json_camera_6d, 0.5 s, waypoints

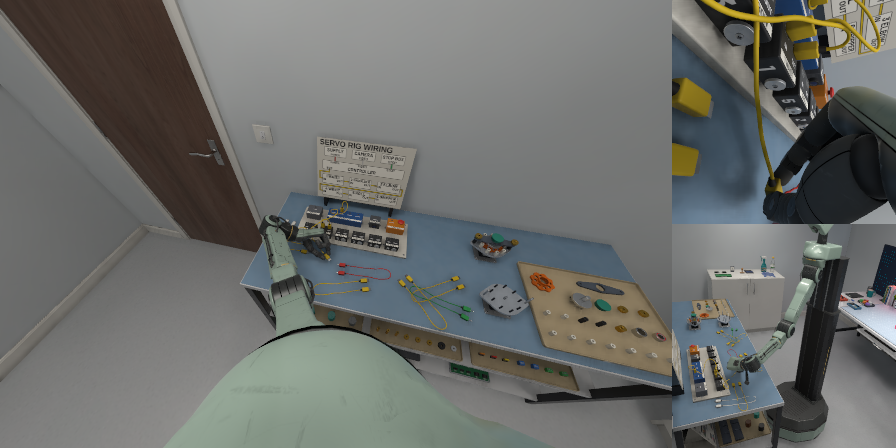R -46 129 957, 51 82 25, 73 -57 38, 1, tips 20 42 148, 21 71 150, 8 54 77, -14 51 68. Base. Head -8 50. Camera 854, 0 -65 -76
{"arm": {"position": [-0.046, 0.129, 0.957], "rotation": [-0.456, 0.015, 0.890, 0.728, -0.569, 0.383], "gripper": 0.001, "thumb": [0.020, 0.042, 0.148], "index": [0.021, 0.071, 0.150], "middle": [0.008, 0.054, 0.077], "ring": [-0.014, 0.051, 0.068]}, "base": [0.000, 0.000, 0.000], "head": [-0.133, 0.869]}

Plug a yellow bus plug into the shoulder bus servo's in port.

{"arm": {"position": [-0.005, 0.091, 0.942], "rotation": [-0.304, -0.556, 0.773, 0.903, -0.427, 0.048], "gripper": 0.000, "thumb": [0.023, 0.061, 0.142], "index": [0.024, 0.052, 0.143], "middle": [0.008, 0.054, 0.077], "ring": [-0.014, 0.051, 0.068]}, "base": [0.000, 0.000, 0.000], "head": [-0.131, 0.869]}
